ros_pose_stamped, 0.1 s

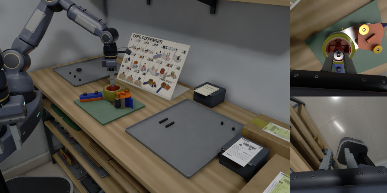R 336 -400 230, 0 0 -100, -94 -34 0, 30. L 500 245 113, -1 0 -100, 14 -99 0, 25. Base. Camera 664 -846 607, 0 88 -47, 100 0 0
right_pose: {position: {x: 0.3359, y: -0.3997, z: 0.2304}, orientation: {x: -0.819, y: 0.574, z: -0.001, w: 0.001}}
right_gripper: {position: 0.0298}
left_pose: {position: {x: 0.5001, y: 0.2449, z: 0.1128}, orientation: {x: 0.997, y: 0.072, z: -0.003, w: 0.000}}
left_gripper: {position: 0.0247}
base: {forward: 0.0000, left: 0.0000, turn_left: 0.000}

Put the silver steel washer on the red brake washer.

right_pose: {position: {x: 0.3360, y: -0.3998, z: 0.2303}, orientation: {x: -0.819, y: 0.574, z: -0.001, w: 0.001}}
left_pose: {position: {x: 0.5001, y: 0.2448, z: 0.1111}, orientation: {x: 0.997, y: 0.072, z: -0.002, w: 0.001}}
left_gripper: {position: 0.0201}
base: {forward: 0.0000, left: 0.0001, turn_left: 0.000}
